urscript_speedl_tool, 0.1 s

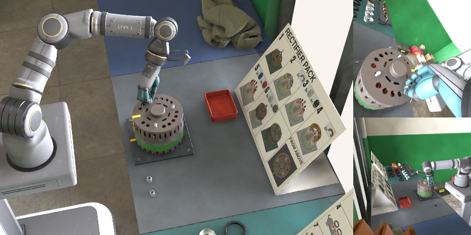R -104 1147 1050, 0 100 0, -61 0 -79, 6, tips 13 31 104, 20 48 104, 4 49 105. Base. Camera 1279, -2 76 65, 100 2 0

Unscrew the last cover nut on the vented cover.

speedl(in_tool([0.000, 0.000, 0.000, 0.00, 0.00, -0.97]), a=5)
rq_move(255)
set_thumb([0.000, 0.000, 0.000])
set_index([0.000, 0.000, 0.000])
set_middle([0.000, 0.000, 0.000])
set_base([0.000, 0.000, 0.00])
